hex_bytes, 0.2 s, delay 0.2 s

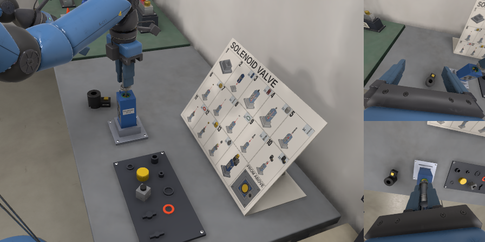R -120 520 807, 0 100 0, 67 0 -74, 19. L -279 492 960, 69 58 43, 48 8 -88, 94. Base. Camera 709, 4 63 77, 100 -7 0

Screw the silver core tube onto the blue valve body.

7FB807843800800800FFA800800800800800800000800800800
